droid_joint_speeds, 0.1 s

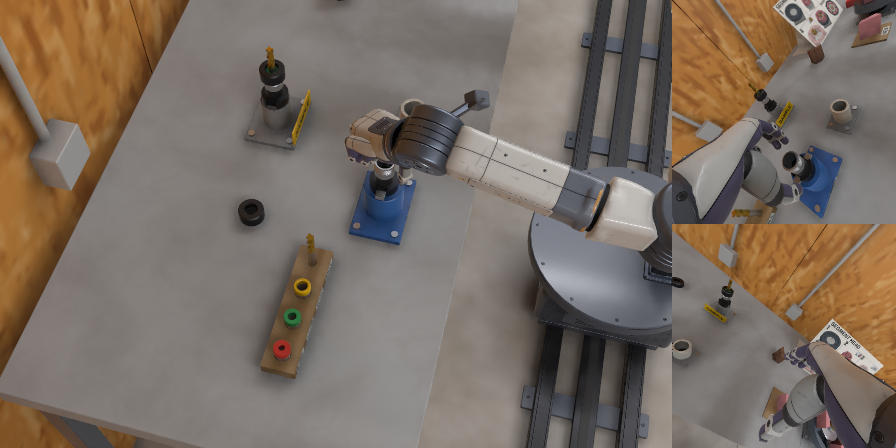R joints 116 16 -89 113 -100 93 -83, 450 37 298, 0 0 -100, 100 0 0, 96, tips 15 -12 123, 21 106 124, 4 106 125, -13 107 122, -28 104 102. L joints 29 79 -24 94 104 -64 -31, 512 441 141, -1 -8 -100, -80 60 -4, 61, tips 15 -9 124, 23 -85 126, 6 -85 125, -10 -40 66, -21 -40 59. Torso joints 731. Camera 366 1176 1184, 15 -50 -85, -97 -26 -2

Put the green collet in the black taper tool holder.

[0.00, 0.00, 0.00, 0.00, 0.00, 0.00, 0.00, 0.00, 0.000, 0.000, 0.000, 0.000, 0.000, 0.000, 0.000, 0.000, 0.000, 0.000, 0.000, 0.000, 0.000, 0.000, 0.000, 0.27, -0.17, 0.01, -0.63, -0.26, -0.18, 0.01, 0.42, 0.000, -0.040, 0.000, 0.000, 0.016, 0.000, 0.000, 0.029, 0.000, 0.000, 0.000, 0.000, 0.000, 0.000, 0.000, 0.000]
